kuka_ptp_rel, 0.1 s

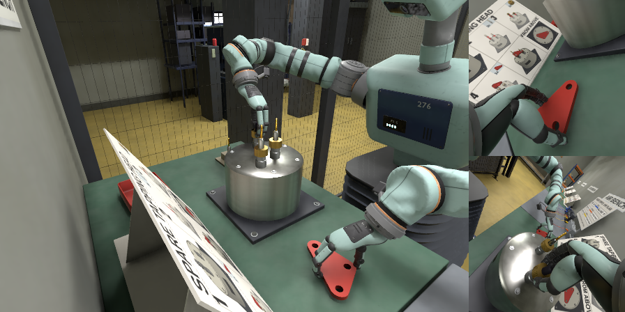R joints 109 77 -78 103 147 -72 -16, 517 -152 189, 0 -1 -100, 15 99 -1, 24, tips 14 22 104, 18 58 105, 4 58 105. L joints 90 73 -84 122 67 -61 83, 527 160 16, -1 -3 -100, -94 34 0, 64, tips 13 -3 105, 18 -79 105, 4 -79 105. Torso joints 145. Base. Camera 848 386 429, -39 -81 -44, -89 45 -3

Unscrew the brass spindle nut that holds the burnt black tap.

R: PTP_REL {A1 -2.24, A2 -3.09, A3 3.79, A4 -3.84, A5 4.33, A6 -8.90, A7 -4.07}
R: GRIP(8.8)
R: SET_thumb({thumb_x -0.6, thumb_y -6.4, thumb_z 2.1})
R: SET_index({index_x 0.6, index_y 5.9, index_z 2.1})
R: SET_middle({middle_x -0.3, middle_y 2.0, middle_z 0.5})
L: PTP_REL {A1 -0.04, A2 0.02, A3 0.00, A4 0.06, A5 -0.07, A6 -0.01, A7 0.06}
L: GRIP(48.5)
